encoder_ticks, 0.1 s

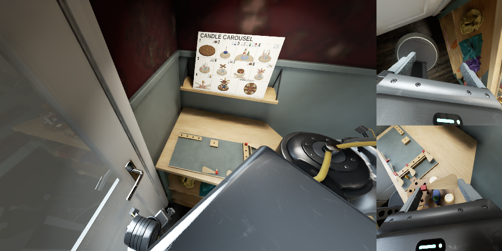R joints 85 132 -128 66 -23 59 -139, 4 -777 202, 70 11 -71, 15 -99 -1, 88. L joints -5 5 -55 122 0 -100 60, 253 -19 60, 13 -22 -97, 7 -97 23, 110. Torso joints 903. Base. Head -38 47. Camera 114 -51 749, 54 -42 -73, -62 -79 0
3015,3547,592,2796,1783,2718,462,88,1994,2106,1420,3433,2052,910,2731,110,903,0,0,2048,1615,2578

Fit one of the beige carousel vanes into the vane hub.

3019,3546,587,2794,1783,2716,462,86,1995,2105,1419,3433,2051,909,2732,110,903,0,0,2048,1615,2579
